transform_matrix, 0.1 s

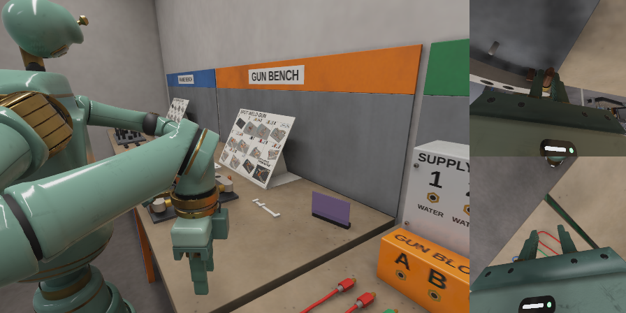R 271 -450 981, 0 0 -100, 56 83 0, 39. L 351 4 898, -52 0 -85, 0 -100 0, 17. Base. Camera 167 -782 1287, 44 84 -30, 88 -48 -6
right matrix: -0.831 0.556 0.000 0.271 0.556 0.831 0.001 -0.450 0.000 0.001 -1.000 0.981; gripper: 0.039
left matrix: 0.852 0.001 -0.524 0.351 0.001 -1.000 -0.001 0.004 -0.524 0.001 -0.852 0.898; gripper: 0.017
base: 0.000 0.000 0.000

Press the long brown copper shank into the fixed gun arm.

right matrix: -0.832 0.556 0.000 0.271 0.556 0.832 0.000 -0.450 0.000 0.000 -1.000 0.981
left matrix: 0.851 0.001 -0.525 0.350 0.001 -1.000 -0.001 0.004 -0.525 0.001 -0.851 0.897; gripper: 0.028
